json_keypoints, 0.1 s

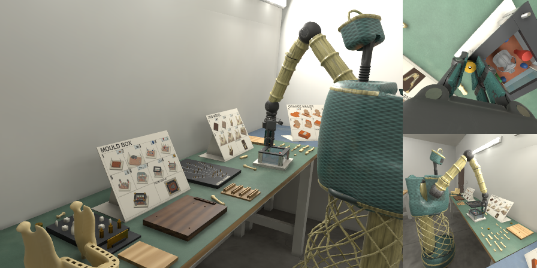R 634 -291 964, 0 0 -100, -67 74 0, 20. Base. Camera -397 1607 1487, 62 -75 -22, -76 -65 4
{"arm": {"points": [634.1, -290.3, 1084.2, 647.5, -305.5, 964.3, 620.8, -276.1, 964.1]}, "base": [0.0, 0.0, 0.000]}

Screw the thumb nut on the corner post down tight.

{"arm": {"points": [633.4, -288.7, 1083.4, 639.6, -296.1, 963.4, 626.3, -281.2, 963.5]}}
